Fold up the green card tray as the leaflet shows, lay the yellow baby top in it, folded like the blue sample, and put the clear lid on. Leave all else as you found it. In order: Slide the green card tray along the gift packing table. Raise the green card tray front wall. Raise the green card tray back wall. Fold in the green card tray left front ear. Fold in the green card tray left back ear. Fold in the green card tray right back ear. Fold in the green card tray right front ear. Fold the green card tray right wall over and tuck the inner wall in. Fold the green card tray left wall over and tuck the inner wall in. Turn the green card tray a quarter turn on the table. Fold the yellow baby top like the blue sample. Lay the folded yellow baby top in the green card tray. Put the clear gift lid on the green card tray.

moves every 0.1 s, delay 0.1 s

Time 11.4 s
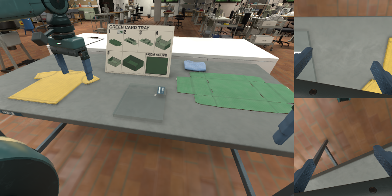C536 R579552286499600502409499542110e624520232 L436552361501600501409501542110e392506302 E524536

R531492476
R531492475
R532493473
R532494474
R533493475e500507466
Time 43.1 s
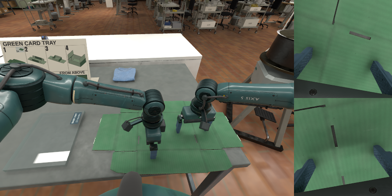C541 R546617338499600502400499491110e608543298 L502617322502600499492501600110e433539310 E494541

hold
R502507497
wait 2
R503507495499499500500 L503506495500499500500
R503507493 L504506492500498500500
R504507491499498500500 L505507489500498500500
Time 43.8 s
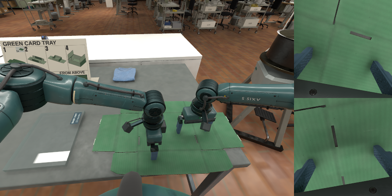C541 R547617337499600502400499491110e609543298 L503617320502600499491501600110e433539310 E494541

R504507490499497500500 L505507487500497500500
R504507489498497500500 L505507486500497500500
R504507490498497500500 L505507486500497500500
R504508490 L505507487500497500500
R504508491499498500500 L504507489
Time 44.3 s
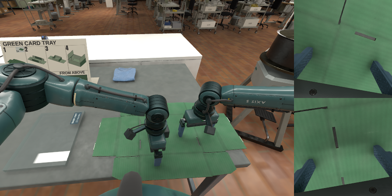C541 R548617333499600502401499486110e611543295 L505617315502600500486501599109e434539310 E494541

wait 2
L501507497
hold
L501506497
R501507498 L501501495500502500500
R501507499 L500496492500505500500e501493501
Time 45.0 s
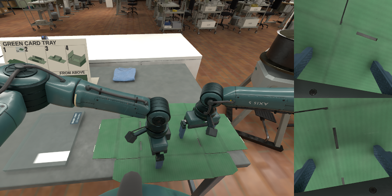C541 R548617332499600502401499485110e612543295 L505617313502600499486501599110e435539310 E494541

R501507500 L499489490501507500500
L499484489503507500500
L500487485507504501500
L502493482511501501500
L502496480513500501500
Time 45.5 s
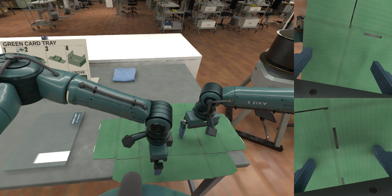C541 R548617333499600501401499485110e611543295 L505612305501600510495490599110e436533310 E494541

L501499482512500501500
L501507488509500501500
L501516495505500500500
L500517499503500500500
L499514501
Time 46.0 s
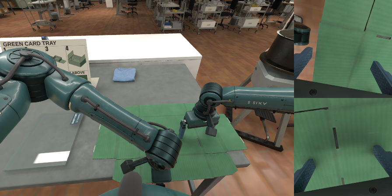C541 R548617333499600501401499485110e611543295 L505616299501597525495475597110e442533310 E494541

L500508504501500500500
L501503505
L501500506
L500500506
L500500505
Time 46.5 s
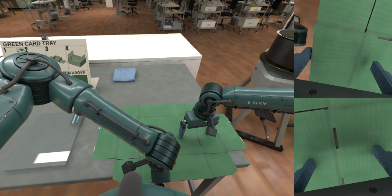C541 R548617333499600501401499485110e611543295 L505618301501597525495475597110e442534310 E494541

hold
hold
L500498503
L500495504
L500492505
L500489505
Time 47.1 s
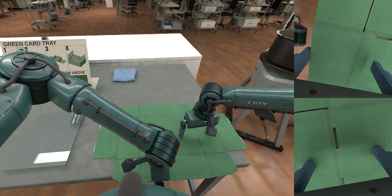C541 R548617333499600501401499485110e611543295 L505617302501597525495475597110e441534310 E494541

L501487506501500500500e499488499
L501486506502500500500
L501485507503500500500
L501485509503499500500
L500485510503499500500
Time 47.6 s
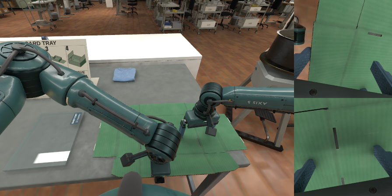C541 R548617333499600501401499486110e611543295 L505610304500596527496473596110e440528310 E494541

L500485512
L500486514502500500500
L500488516
L500490518
L500492518
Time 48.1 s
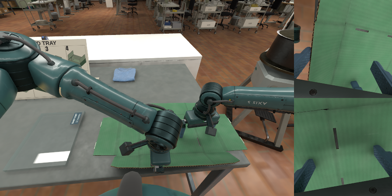C541 R548617333499600502401499486110e611543295 L505604308500596530497470595110e438525309 E494541

L501495513
hold
hold
hold
L501496511500501499500
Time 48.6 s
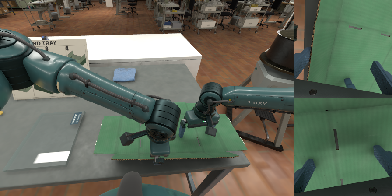C541 R548617333499600502401499486110e611543295 L505602312500596530496471595110e437524309 E494541

L501492518499502499500
L500492521498501500500
L500495519497500500500
L500498518496500500500
L500500517496500500500
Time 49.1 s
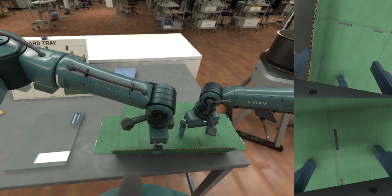C541 R548617333499600502401499486110e611543295 L505599321501597524499476597110e434524309 E494541

L500501518496500500500
L499503519496499499500e498502500
L499504518496499499500e501505501
L499505517497500500500e500506501
L499506515498500500500
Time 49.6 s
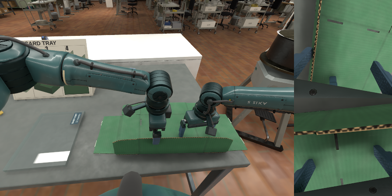C541 R548617333499600502401499486110e611543295 L505600328502599515498485599110e434526309 E494541

L498506513498500500500
L499504510
L499503507
hold
hold
